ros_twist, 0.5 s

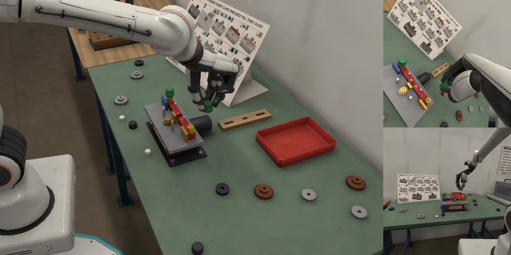R 581 108 178, 4 -1 -100, 84 55 2, 15, tips 23 47 176, 34 82 178, 8 84 178, -15 61 79, -31 60 72. Base. Camera 358 -676 755, 17 75 -64, 98 -22 0

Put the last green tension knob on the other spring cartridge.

twist: {linear: {x: -0.091, y: -0.023, z: -0.047}, angular: {x: 0.01, y: -0.02, z: 0.07}}
gripper: {position: 0.001}
thumb: {thumb_x: 0.000, thumb_y: 0.000, thumb_z: 0.000}
index: {index_x: 0.000, index_y: 0.000, index_z: 0.000}
middle: {middle_x: 0.000, middle_y: 0.000, middle_z: 0.000}
ring: {ring_x: 0.000, ring_y: 0.000, ring_z: 0.000}
little: {little_x: 0.000, little_y: 0.000, little_z: 0.000}
cmd_vel: {linear: {x: 0.000, y: 0.000}, angular: {z: 0.000}}
